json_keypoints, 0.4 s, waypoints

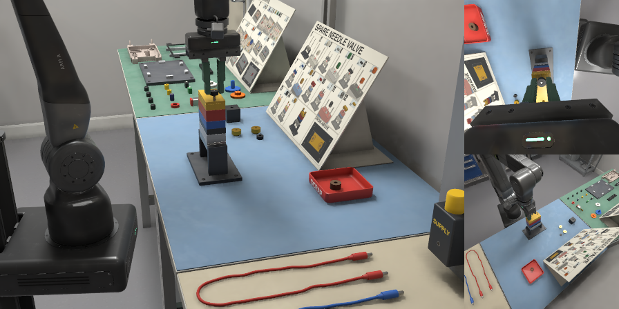R 371 65 211, 0 0 -100, -98 -20 0, 18. Base. Camera 363 -1150 598, 3 91 -41, 100 -4 -1
{"arm": {"points": [370.8, 64.8, 330.8, 389.9, 68.4, 210.8, 352.4, 60.8, 210.7]}, "base": [0.0, 0.0, 0.000]}

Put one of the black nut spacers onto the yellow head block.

{"arm": {"points": [370.9, 64.9, 325.4, 388.5, 68.2, 205.5, 353.8, 61.2, 205.4]}, "base": [0.0, 0.1, 0.000]}
